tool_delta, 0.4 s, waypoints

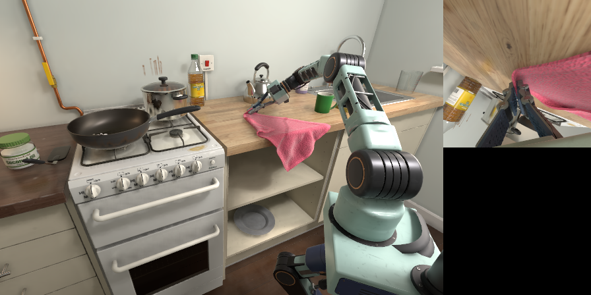R 152 359 1071, -79 62 4, 39 55 -74, 2. Camera 1287, 0 47 88, 100 0 0

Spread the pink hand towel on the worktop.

R466475552499509476498
